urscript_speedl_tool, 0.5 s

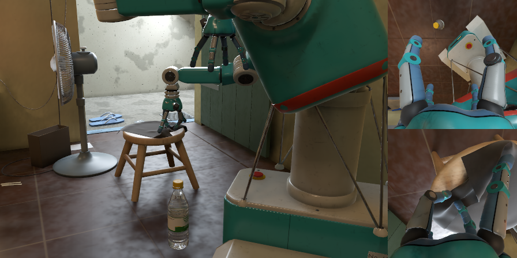R -84 415 1426, 1 100 0, -85 1 52, 12, tips 0 -12 123, 91 0 113, 0 14 122, -91 0 113. L 67 109 975, 0 100 0, 33 0 94, 126, tips 0 73 123, 73 0 123, 0 -73 123, -73 0 123. Camera 670, 0 28 96, 100 -1 0

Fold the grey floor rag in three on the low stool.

speedl(in_tool([0.023, -0.048, -0.067, -0.48, 0.00, -0.10]), a=5) # right
rq_move(206) # right
set_thumb([0.000, -0.013, -0.001]) # right
set_index([0.005, 0.000, -0.004]) # right
set_middle([0.000, 0.009, 0.000]) # right
set_ring([-0.004, 0.000, -0.003]) # right
speedl(in_tool([0.000, 0.000, 0.000, 0.00, 0.00, 0.00]), a=5) # left
rq_move(0) # left
set_thumb([0.000, 0.000, 0.000]) # left
set_index([0.000, 0.000, 0.000]) # left
set_middle([0.000, 0.000, 0.000]) # left
set_ring([0.000, 0.000, 0.000]) # left
